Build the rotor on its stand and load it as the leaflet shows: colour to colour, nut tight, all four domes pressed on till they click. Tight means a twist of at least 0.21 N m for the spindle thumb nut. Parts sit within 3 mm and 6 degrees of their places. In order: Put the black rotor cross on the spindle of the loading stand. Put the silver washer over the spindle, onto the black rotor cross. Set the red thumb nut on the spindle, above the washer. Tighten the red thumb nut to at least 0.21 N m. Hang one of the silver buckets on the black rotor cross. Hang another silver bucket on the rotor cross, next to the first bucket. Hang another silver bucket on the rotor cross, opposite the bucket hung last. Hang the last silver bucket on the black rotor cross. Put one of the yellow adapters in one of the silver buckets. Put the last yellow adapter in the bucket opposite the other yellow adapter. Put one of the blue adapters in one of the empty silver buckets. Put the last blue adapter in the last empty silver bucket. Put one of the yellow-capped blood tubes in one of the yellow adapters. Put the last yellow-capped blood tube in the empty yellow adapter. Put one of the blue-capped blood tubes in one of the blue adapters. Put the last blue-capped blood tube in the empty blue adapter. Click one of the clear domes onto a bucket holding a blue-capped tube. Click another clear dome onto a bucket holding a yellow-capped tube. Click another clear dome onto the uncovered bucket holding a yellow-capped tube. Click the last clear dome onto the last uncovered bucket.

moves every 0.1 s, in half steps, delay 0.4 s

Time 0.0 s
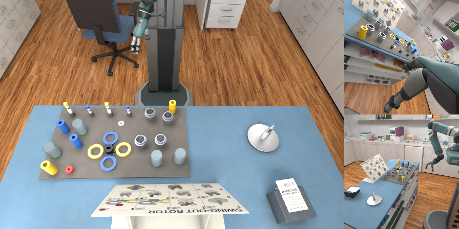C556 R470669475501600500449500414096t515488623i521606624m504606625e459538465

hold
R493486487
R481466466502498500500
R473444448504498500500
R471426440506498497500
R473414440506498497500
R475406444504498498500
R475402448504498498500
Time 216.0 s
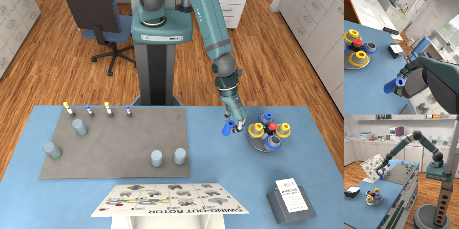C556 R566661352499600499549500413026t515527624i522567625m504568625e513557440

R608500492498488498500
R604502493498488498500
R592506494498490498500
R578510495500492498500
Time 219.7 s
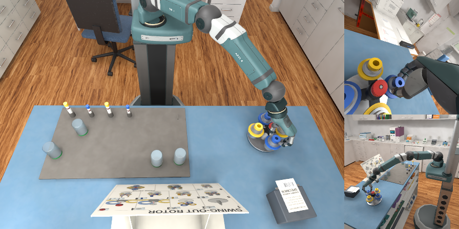C556 R617682348500600498567499426034t515522625i521570626m504571625e540603431

R498494500
R496468500
R490438503
R470420507500502500500
R449418511500504500500
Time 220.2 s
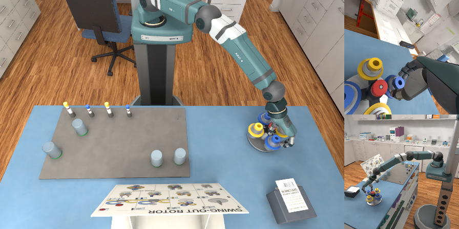C556 R617682348500600498567499426044t515517625i521576626m504576625e540603431

R431434514500506500500
R417458520500508500500
R406480523502510502500
R396494521502510502500
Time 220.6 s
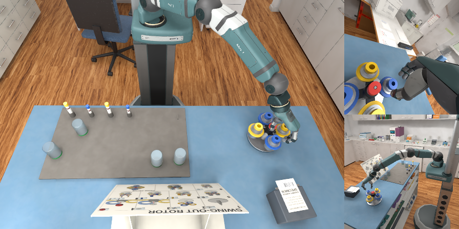C556 R614671349500600498566499425044t515517625i521576626m504576625e537592432

R392502522500512500500
R388508524500514500500
R388510524502514502500
R390510522502514502500
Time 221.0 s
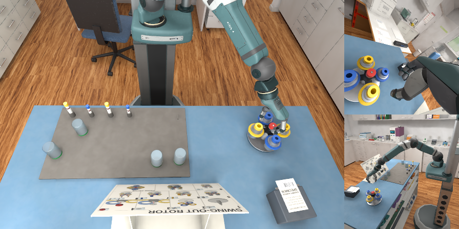C556 R598661353500600498562498422044t515517625i521576626m504576625e528571437

R390508522500514502500
R388508522500516500500
R388510522502518500500
R388510522502518502500
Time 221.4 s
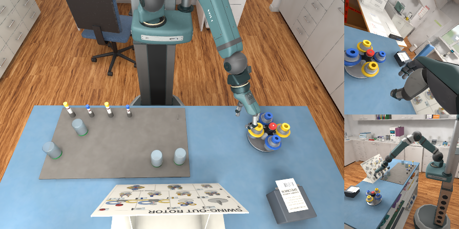C556 R574662359501600498554498416044t515517625i521576626m504576625e517558442

R388510522500518502500
R388508522500518500500
R388508522500520500500
R386510522500522500500
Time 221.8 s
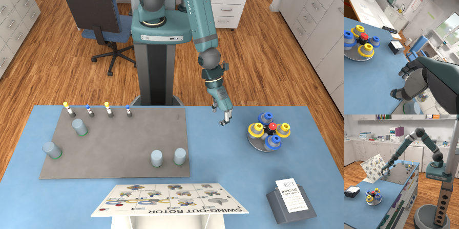C556 R551664364501600497544497410044t515517625i521576626m504576625e507550446

R386510522500522502500
R386510522502522502500
R386508522502524502500
R386508522500526500500
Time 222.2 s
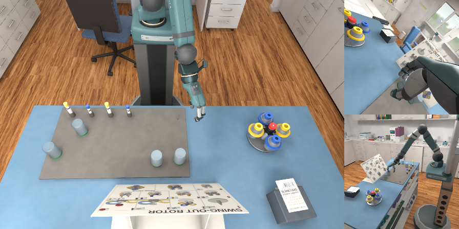C556 R528666370501600497531497405044t515517625i521576626m504576625e498545450

R386508522500526500500
R384510523500526502500
R384510523500528502500
R384510523500528500500
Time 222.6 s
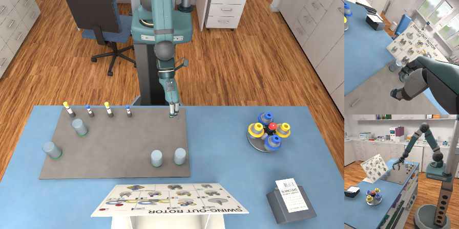C556 R504668376500600498514498401044t515517625i521576626m504576625e490542452

R384508523500528502500
R382508525500528502500
R382510525500530502500
R382512525500530502500
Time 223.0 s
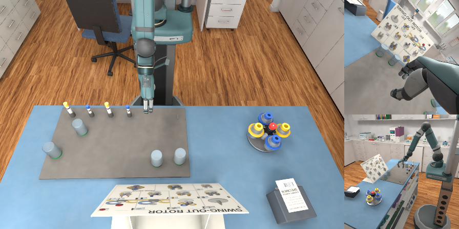C556 R481670381500600497493497400044t515517625i521576626m504576625e482541454

R384512525500528502500
R390516524500526502500
R415524518500520502500
R447530513500512502500
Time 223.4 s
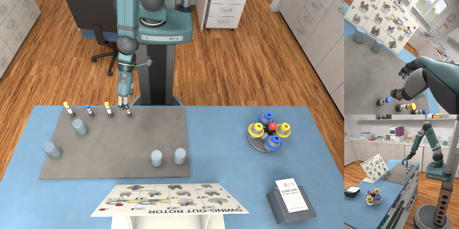C556 R457672386500600497472497404044t515517625i521576626m504576625e473542455

R472520507
hold
hold
hold
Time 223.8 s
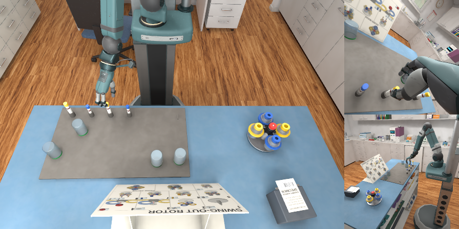C556 R437676391499600497455497411044t515517625i521576626m504576625e464544454

R498500500500502500500
hold
R500508500500500500500t500507500i500495500m500495500
R500522498
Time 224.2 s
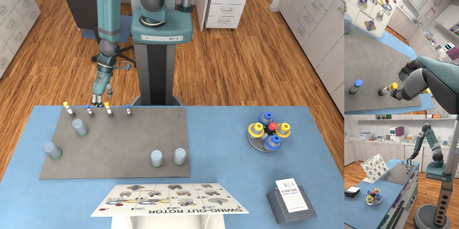C556 R433678392498600497453497412044t515517625i521576626m504576625e461546452

R500530498i500495500m500495500
R500530498t500504499m500499500
R500522500t500508498i500495499m500498499
Rt499500500i500499500m500499500
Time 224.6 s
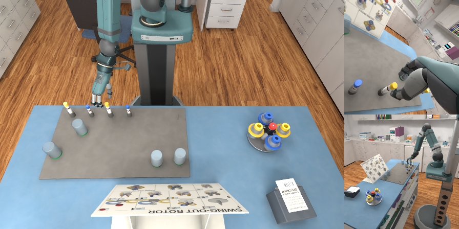C556 R433679392498600497453497412042t515519625i521575626m504575625e461546452

Rt500498500
hold
hold
Rt500504500i500495500m500495500
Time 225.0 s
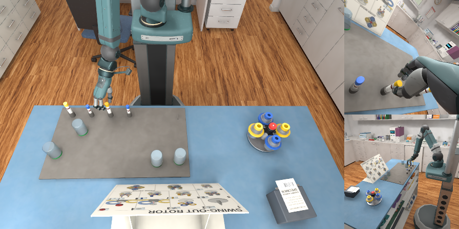C556 R433685392498600497453497412029t515527624i521570625m504570625e459550447

hold
Ri500494500m500495500
Rt500503500i500494500m500495500
Rt500503500i500494500m500495500
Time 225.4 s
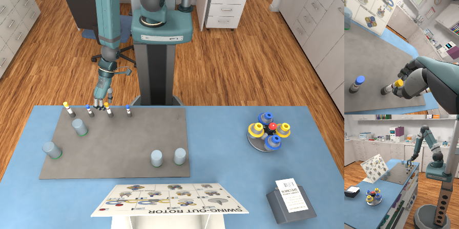C556 R433685392498600497453497412030t515525624i521570625m504570625e458550447

Rt500503500i500494500m500495500
Rt500503500i500495500m500495500
Rt500499500i500498500m500498500
Rt500504499i500497499m500500499
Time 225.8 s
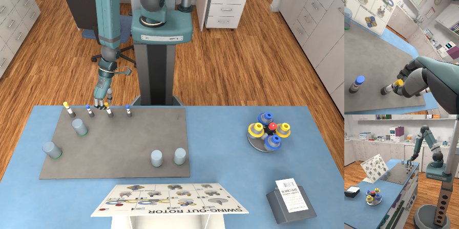C556 R433685392498600497453497412019t515529624i521563626m504564625e458550447

Rt500509498i500496498m500499499
Rt501511497i500494498m500498499
R500498500
R500492500t501510497i499493497m500496498
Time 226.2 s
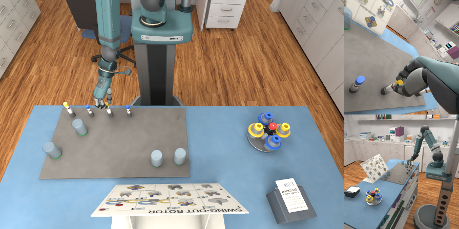C556 R433685392498600497453497412013t515530625i521557626m504559626e458550447

R500474500m500495498
R500458500i499493498
R500450502
R500452500
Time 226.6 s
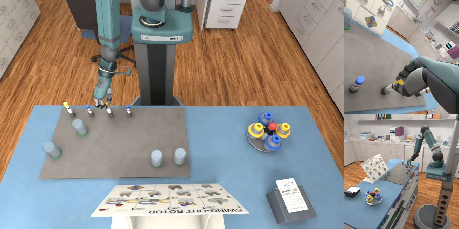C556 R433685392498600497453497412011t515533624i521557626m504560625e459550447

R500472500
R500492500
hold
hold
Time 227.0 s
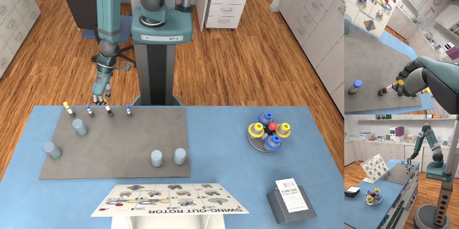C556 R433677392498600497453497412010t515533624i521556626m504559625e462545453

R512472497500498500500
R530446495500494500500
R560442493500486500500
R587456490500478500500
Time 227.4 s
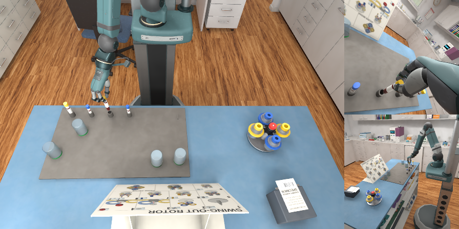C556 R433674392498600497453497412010t515533624i521556626m504559625e463543456

R603472485500474500500
R611482482500472500500
R613488484500472500500
R615492484500472498500
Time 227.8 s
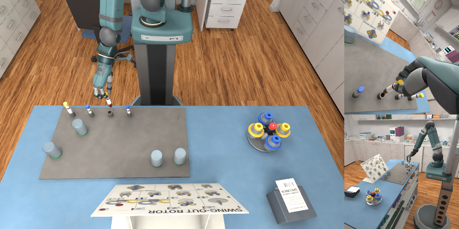C556 R440665391499600497458497409010t515533624i521556626m504559625e469539463

R617494483500470498500
R617494483498470498500
R619494483498472498500
R619494483500472498500
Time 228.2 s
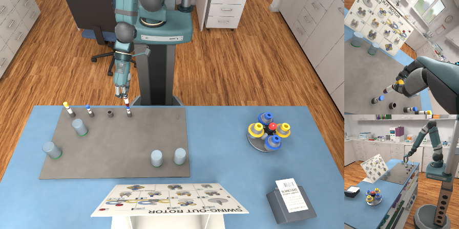C556 R461660388498600496477496403010t515533624i521556626m504559625e477536467

R617494485500472498500
R617494485500472498500
R619494485500474498500
R619494485500474498500
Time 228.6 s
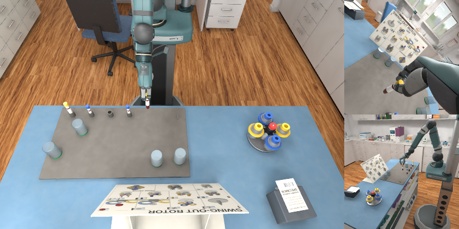C556 R485659384499600496498496400010t515533624i521556626m504559625e483536467

R617494487498474498500
R617494487498476498500
R617494487500478498500
R617496487500478498500
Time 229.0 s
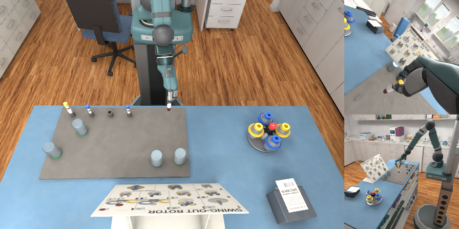C556 R508657381500600496518496402010t515533624i521556626m504559625e489537464

R617496487500480498500
R615494488500480498500
R615494488500482498500
R615494488498482498500
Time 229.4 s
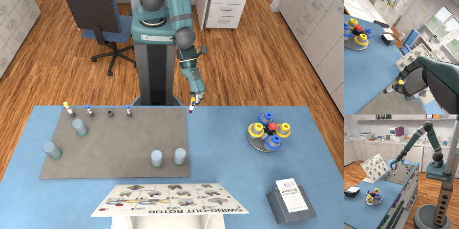C556 R532656377501600495536495407010t515533624i521556626m504559625e497539460

R615494488498482498500
R613494488500484498500
R613494488500486498500
R613494486498486498500
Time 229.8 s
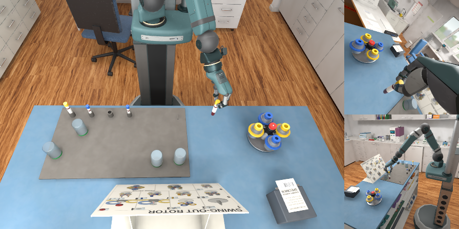C556 R556654374502600496549495413010t515533624i521556626m504559625e506544456

R613494486498486498500
R611494488500488498500
R611496488500488498500
R609496486498488498500
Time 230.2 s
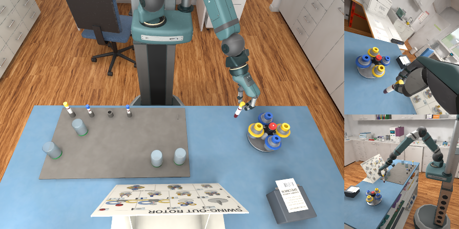C556 R580653370503600496559495419010t515533624i521556626m504559625e516550451

R605498486498490498500
R599500489498490498500
R589506490498492498500
R578512491500494498500
